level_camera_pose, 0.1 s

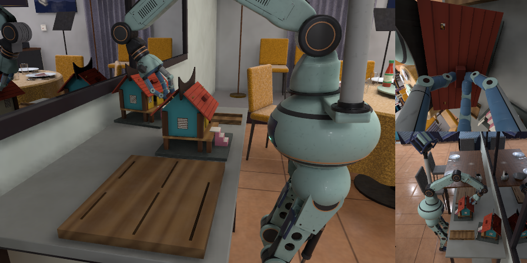R -104 219 1038, 58 81 -8, -64 52 57, 12, tips 0 -17 145, 12 7 147, 5 10 136. Base. Camera 388, 0 33 94, 100 0 0
R474555509558581492436552557012t500500500i500500500m500500500 B500500500

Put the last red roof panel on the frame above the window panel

R475555509558581492436552557026t502526485i456484459m512481485
